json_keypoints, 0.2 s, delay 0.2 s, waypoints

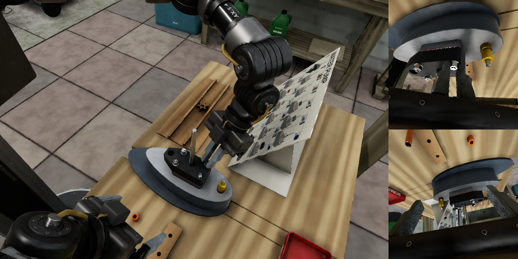R 466 -7 992, 17 56 -81, -96 29 0, 110. L 552 201 946, -29 -37 -88, 79 -61 0, 12. Base. Camera 602 -128 1468, -18 61 -77, 94 34 5
{"right": {"points": [445.1, -74.5, 1088.7, 528.0, -26.0, 991.8, 404.0, 12.0, 991.6]}, "left": {"points": [586.6, 245.5, 1051.6, 564.4, 190.8, 946.0, 539.0, 210.4, 946.0]}, "base": [0.0, 0.0, 0.000]}

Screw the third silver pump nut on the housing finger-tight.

{"right": {"points": [444.4, -74.1, 1089.5, 527.4, -25.6, 992.8, 403.4, 12.2, 992.2]}, "left": {"points": [598.4, 231.5, 1050.1, 557.2, 192.2, 944.0, 546.2, 209.0, 944.0]}}
